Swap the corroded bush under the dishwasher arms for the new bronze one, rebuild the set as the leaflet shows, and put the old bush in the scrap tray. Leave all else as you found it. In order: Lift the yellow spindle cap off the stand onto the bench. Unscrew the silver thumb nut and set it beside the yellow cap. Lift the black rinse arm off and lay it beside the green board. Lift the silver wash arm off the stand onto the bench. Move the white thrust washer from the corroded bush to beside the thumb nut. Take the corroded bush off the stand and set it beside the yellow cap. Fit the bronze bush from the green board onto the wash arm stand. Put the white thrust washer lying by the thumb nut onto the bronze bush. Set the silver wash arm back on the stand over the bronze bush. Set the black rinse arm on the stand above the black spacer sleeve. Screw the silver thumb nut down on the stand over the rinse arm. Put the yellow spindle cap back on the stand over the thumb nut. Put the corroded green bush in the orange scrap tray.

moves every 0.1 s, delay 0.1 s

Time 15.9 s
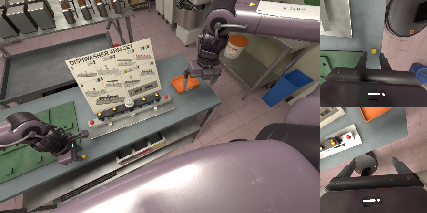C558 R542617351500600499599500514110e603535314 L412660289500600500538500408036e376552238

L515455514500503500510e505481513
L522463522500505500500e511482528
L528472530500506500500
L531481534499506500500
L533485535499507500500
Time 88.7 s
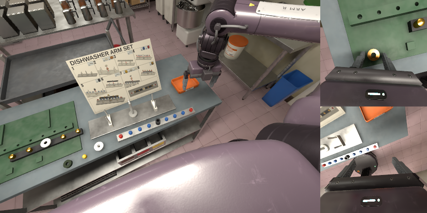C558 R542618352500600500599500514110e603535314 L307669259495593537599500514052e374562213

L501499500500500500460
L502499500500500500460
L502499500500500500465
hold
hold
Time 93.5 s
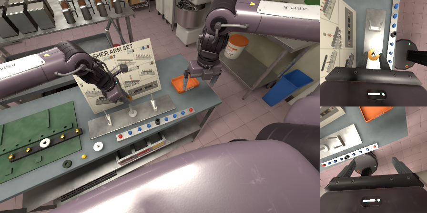C558 R542617351500600500599500514110e603535313 L464632345534593515539500408033e400547274

L499500498
L499506498
L499513499
L499517499
L499516499
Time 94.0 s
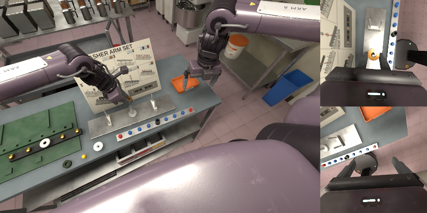C558 R542617351500600499599500514110e603535313 L464635345534593515539500408033e400548275

L499509498
L499505498
hold
hold
L498503498
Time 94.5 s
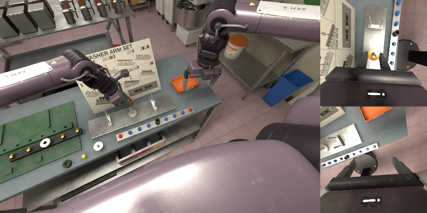C558 R542617352500600500599500514110e603535314 L464639346535593515539501408033e400550276

L497501497
hold
L496501497
L497503497
L500503499
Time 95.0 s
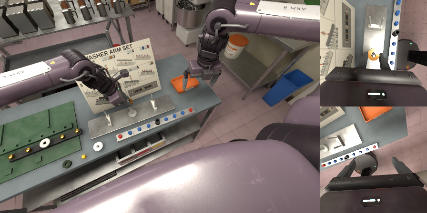C558 R542617351500600499599500514110e603535313 L463639345534593515539500408033e400550275

L501501499
hold
hold
hold
hold
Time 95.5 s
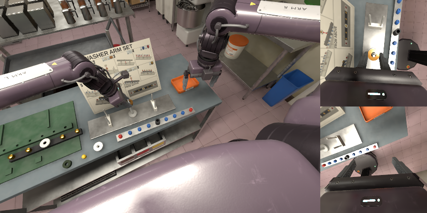C558 R542617351500600499599500514110e603535313 L463640345534593515539500408033e400551275

hold
L498499498
hold
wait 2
L499507499
L499516499
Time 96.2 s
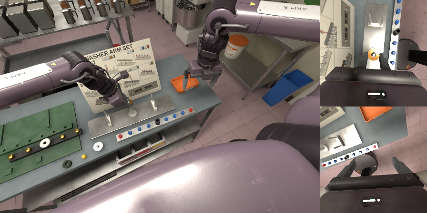C558 R542617351500600499599500514110e603535313 L463640345534593515539500408033e400551275

L500523498
L499527499
L499530498
L499529498
L499525498
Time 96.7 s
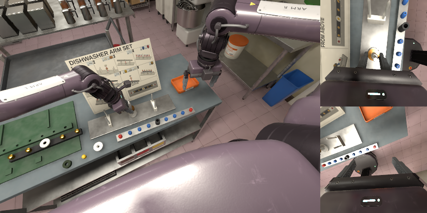C558 R542617351500600499599500514110e603535313 L463655345534593515539500408033e402558276

L499520499
L499512499
L500505498500500500519
L499502498
hold
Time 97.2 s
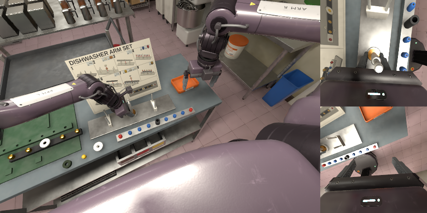C558 R542617351500600499599500514110e603535313 L463663345534593515539500408033e405563277

hold
hold
hold
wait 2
L500488498
L499476498
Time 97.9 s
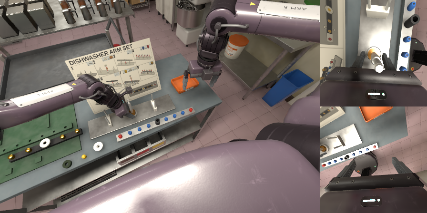C558 R542617351500600499599500514110e603535313 L463663345534593515539500408052e405563277

L496464495
L492455490
L485455481
L479461474500500500508
L474472468
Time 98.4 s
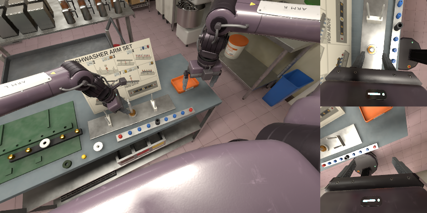C558 R542617351500600499599500514110e603535313 L459644340534593515539501408052e396553271

L470481463
L468490460
L467496459
L466502458
L467507460e482498458
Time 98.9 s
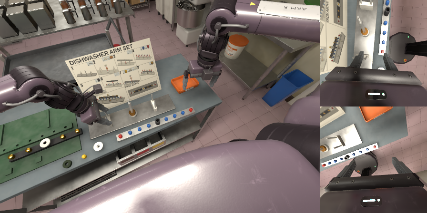C558 R542617351500600499599500514110e603535313 L443634321534593515540501408060e380547250

L470517463
L474527468
L481538476
L487542485
L493535492
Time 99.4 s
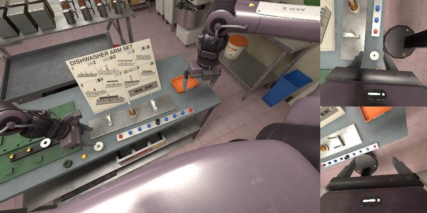C558 R542618352500600500599500514110e603535314 L428647303534593515539501408060e374551231

L498524496
L500512498
L500503499500500500500
hold
hold
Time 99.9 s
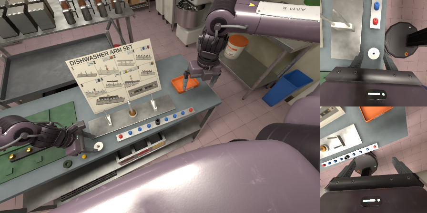C558 R542618351500600499599500514110e603535314 L426659301534593515539500408060e375556232

L501510499
L501520499
L501523499
L501520498
L500512498
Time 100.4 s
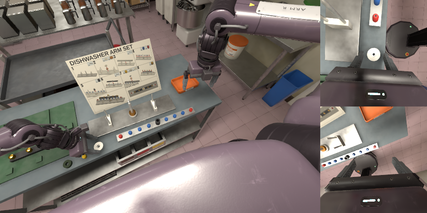C558 R542618351500600499599500514110e603535314 L426666301535593515539500408060e375559235

hold
hold
L500499499500500500460
L500500499500500500460
L500500499500500500460
hold
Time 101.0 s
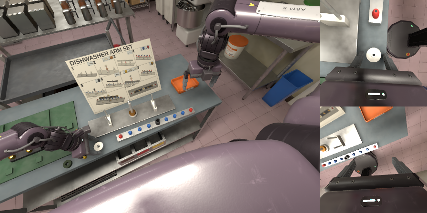C558 R542618351500600499599500514110e603535314 L426669300534593515539500408060e376560236

hold
L501499499500500500460
L501499499500500500490
L500500499501500500490
L500500499501500500490
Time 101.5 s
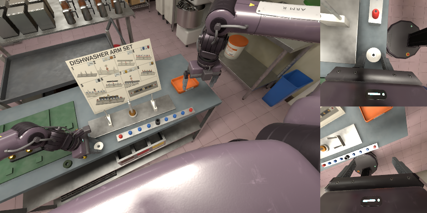C558 R542618351500600499599500514110e603535314 L427669300534593515539500408043e376560236

hold
hold
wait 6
L501489499
L501476500
L503463505e498483499
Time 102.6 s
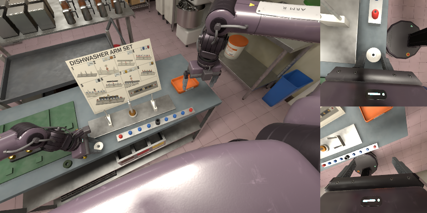C558 R542618351500600499599500514110e603535314 L427668300535593515539500408043e376560234

L508454509
L514452515
L520456521
L525463528
L528470532
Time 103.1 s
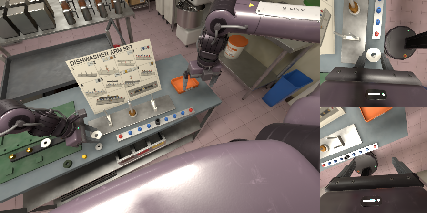C558 R542618352500600500599500514110e603535314 L433644308534593515539501408043e375551237

L530476536
L532479537
L532482537e525490542
L532485537e527492540
L533488538
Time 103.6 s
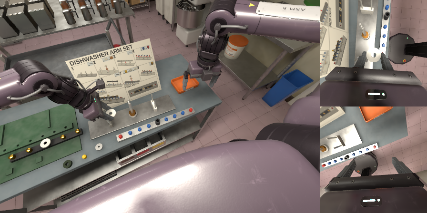C558 R542618351500600499599500514110e603535313 L449631327534593515539500408043e385546258

L532492536
L523503526
L512514515
L504516506
L500512500
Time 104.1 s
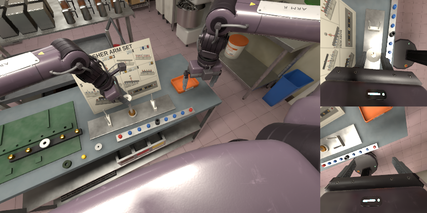C558 R542617351500600499599500514110e603535313 L463631344534593515539500408043e399546274

L499506498
hold
hold
L499507499
L498514499
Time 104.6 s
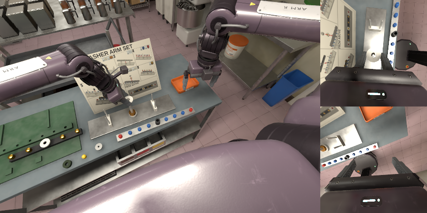C558 R542617351500600499599500514110e603535313 L464634345534593515539500408043e400548274

L499517498
L499516499
L499509499
hold
hold
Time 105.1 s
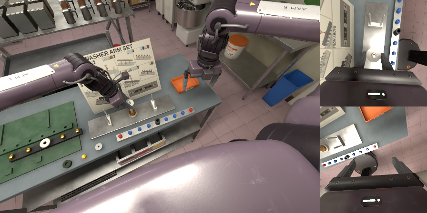C558 R542617351500600499599500514110e603535313 L463642345534593515539500408043e401552275

L500499498
L500501498
L500510499
L500520499
L500528499
L500533498
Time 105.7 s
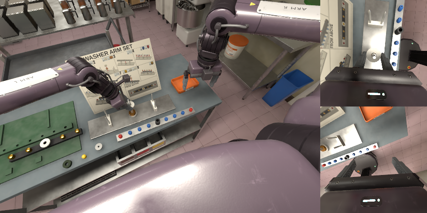C558 R542617351500600499599500514110e603535313 L463647345534593515539500408043e401554276

L499532498
L499526498
L499516498
L500506499500500500517
hold
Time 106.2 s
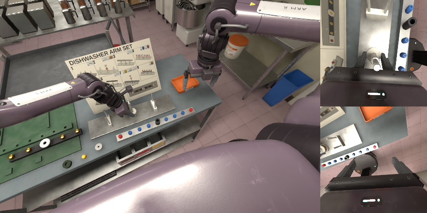C558 R542617351500600499599500514110e603535313 L463662345535593515539500408043e404562277

hold
hold
hold
hold
hold
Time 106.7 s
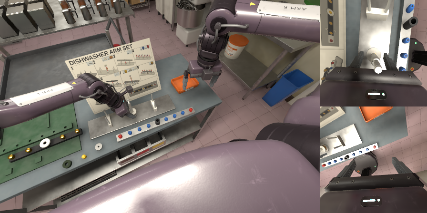C558 R542617351500600499599500514110e603535313 L463662345535593515539500408060e405563277

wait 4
L499499498
hold
hold
hold
L499488499
L500475499
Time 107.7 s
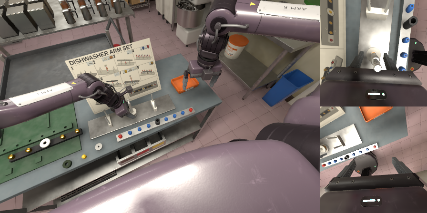C558 R542617351500600499599500514110e603535313 L463662345534593515539500408060e405563277

L500462499
L501453498
L503448497
L507449495500500500492
L515457493
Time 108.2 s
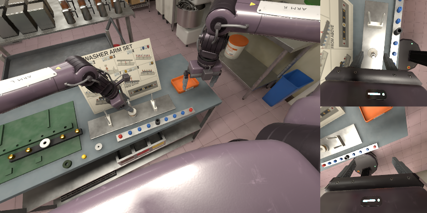C558 R542617351500600499599500514110e603535313 L464641344534593515539500408060e400552275

L523468490
L534484485
L544497482
L547504481
L544508481
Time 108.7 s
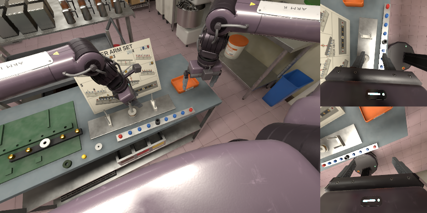C558 R542617351500600499599500514110e603535313 L480627339534593515539500408052e404546277

L534520485
L524534489e517517509
L513544493
L506546496
L502538498
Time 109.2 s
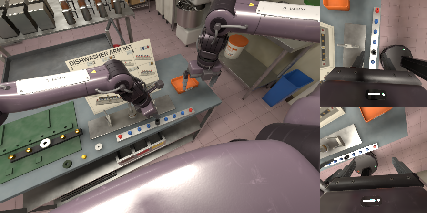C558 R542618351500600499599500514110e602535313 L497642332534593515539500408052e413555283

L500525499
L499512499
hold
L499499499
hold
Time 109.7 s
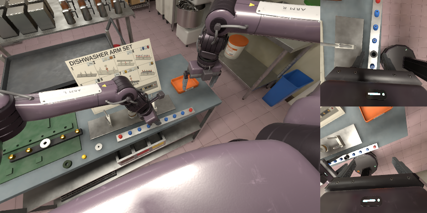C558 R542618351500600499599500514110e603535313 L497655332534593515539500408052e415562284

L499501499
L500510498
L500520498
L500526498
L500527498
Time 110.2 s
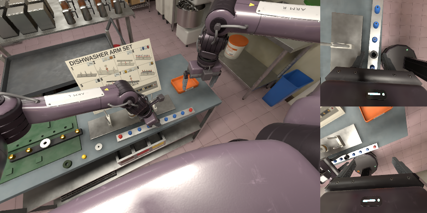C558 R542618351500600499599500514110e603535313 L497661332534593515539500408052e416564284

L500523498
L499518499
L499509499
hold
hold
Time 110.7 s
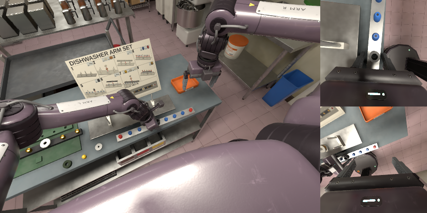C558 R542618351500600499599500514110e603535313 L497671331535593515539500408052e419570283

L500499499500501500460
L500500499500501500460
L500500499500500500460
L499499499500499500460
L499499499500500500464
hold
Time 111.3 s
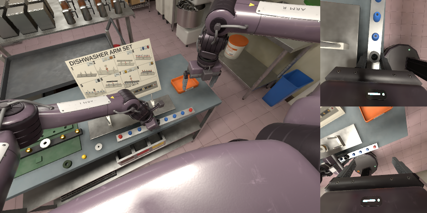C558 R542618351500600499599500514110e603535313 L497671331534593514539500408036e420570283

hold
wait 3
L500488498
L499475499
L499459500
L496448500
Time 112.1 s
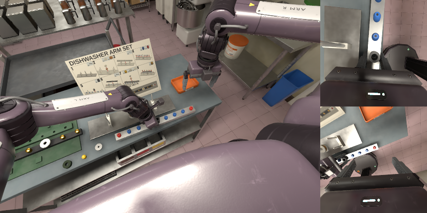C558 R542618351500600499599500514110e603535313 L497664331534593514539500408036e418568283

L492444501
L488445503
L481449507
L473454510
L464464513
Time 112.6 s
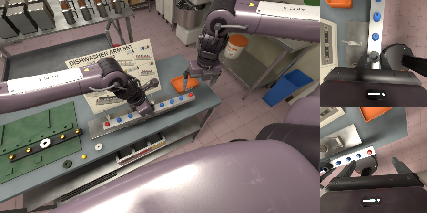C558 R542618351500600499599500514110e603535313 L490636334534593514538500408036e410552282

L457473516
L453480517
L455486517
L466500513
L479512507
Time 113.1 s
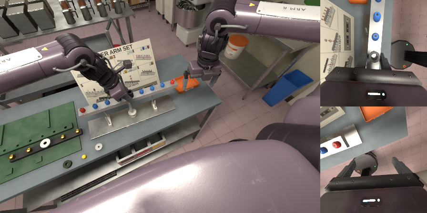C558 R542618351500600499599500514110e603535313 L467626343535593514538500408036e400544275

L490515502
L497510500
L500505498
hold
hold
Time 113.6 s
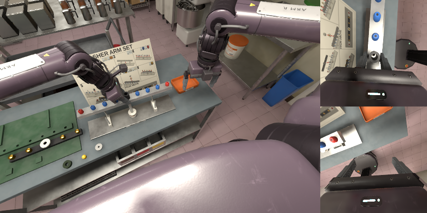C558 R542618351500600499599500514110e603535313 L463632345534593514539500408036e400547274

hold
L499505499
L499513499
L500516498
L500514498
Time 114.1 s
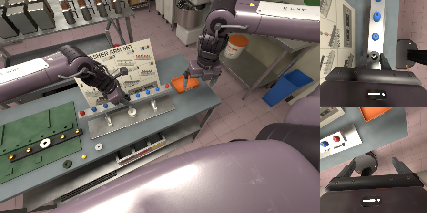C558 R542618351500600499599500514110e603535313 L463637345534593514538500408036e400549275

L499508498
hold
hold
hold
hold
L499507499
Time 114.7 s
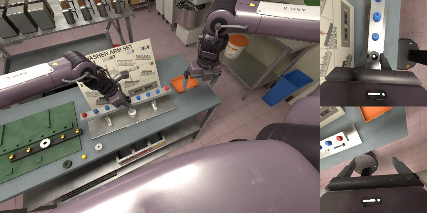C558 R542618351500600499599500514110e603535313 L463640345534593514539500408036e401551275

L499518499
L499526498
L499529499
L499529498
L499523498
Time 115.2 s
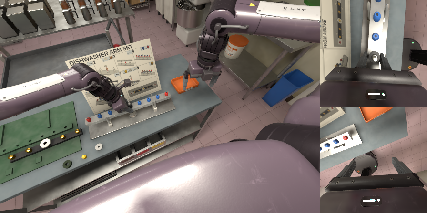C558 R542618351500600499599500514110e603535313 L463654345535593514538500408036e403557276

L499513498
L499505498500500500516
L500501498
hold
hold
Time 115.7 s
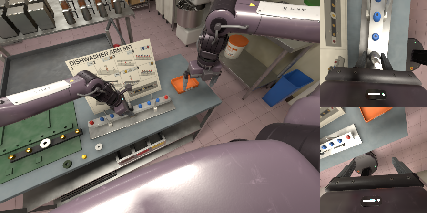C558 R542618351500600499599500514110e603535313 L463660345535593514538500408049e404561277

L499500499
hold
hold
hold
L499488498
L498475498
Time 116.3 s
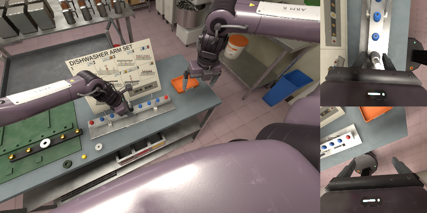C558 R542618351500600499599500514110e603535313 L463660345534593514538500408052e404561277

L493462496
L486454492
L476456488500499500500
L465465484
L457477480
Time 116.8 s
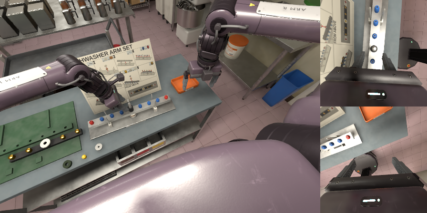C558 R542618351500600499599500514110e603535313 L457640342534593515539500408052e396551271

L452488478500500499500e474488469
L451497477500499499500
L451502478
L450507478
L451510478
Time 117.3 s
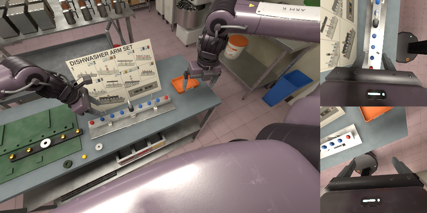C558 R542618351500600499599500514110e603535313 L431634331535592515540500409052e382546253

L451512477500499501500
L452514477
L452514478500499500500
L452514478
L451513478500499500500
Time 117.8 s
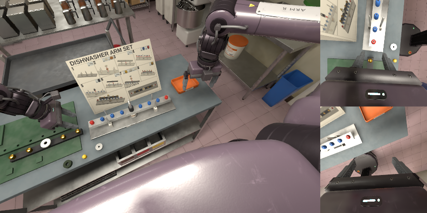C558 R542618351500600499599500514110e603536314 L404641319534593516541500409052e376548238

L451513478
L451512478
L452512478500499500500
L453513479
L456513480
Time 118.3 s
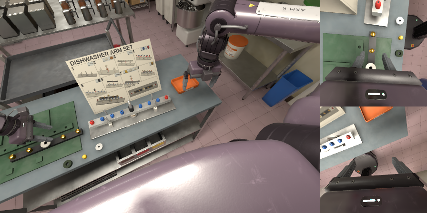C558 R542618351500600500599500514110e603535314 L377649307535592517543500410052e374550231

L465510485500499501500
L476507489
L489502494
hold
L501499499
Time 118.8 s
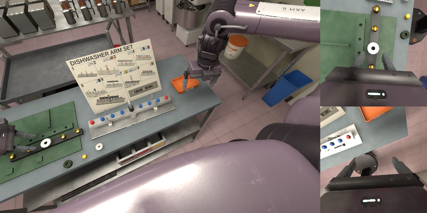C558 R542618351500600499599500514110e604535314 L360654300534593517544500410052e375552232

hold
L501501499
L500510500
L499519500
L499524500
L499525499
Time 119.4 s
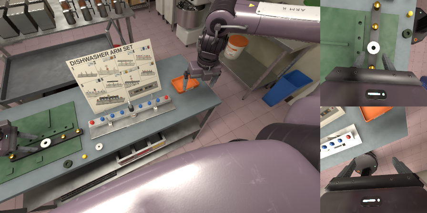C558 R542618351500600500599500514110e603535314 L359659300534593517544500410052e375554235

L500522499
L501517499
L501509499
hold
hold
